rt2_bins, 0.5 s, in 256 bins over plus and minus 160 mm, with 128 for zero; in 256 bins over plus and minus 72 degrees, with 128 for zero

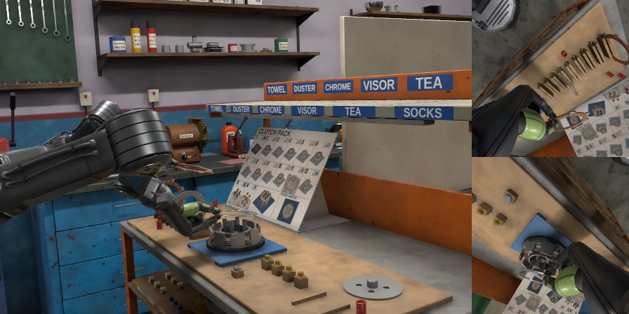R 564 -97 111, 100 6 -1, -1 9 -100, 0, tips 15 41 124, 17 53 125, 6 45 62, -10 43 56, -22 41 51. L 544 100 206, 98 -5 -21, 21 6 98, 0, tips 15 -40 124, 17 -53 125, 6 -45 62, -10 -42 56, -22 -42 51. Base. Camera 70 -1104 398, 48 87 -14, 87 -49 -5

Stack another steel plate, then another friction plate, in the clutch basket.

0 128 129 128 128 128 128 255 129 128 127 128 128 128 128 128 128 128 128 128 128 128 128 127 129 127 128 127 128 255 128 128 128 128 128 128 128 128 128 128 128 128 128 128 128 128 128 128
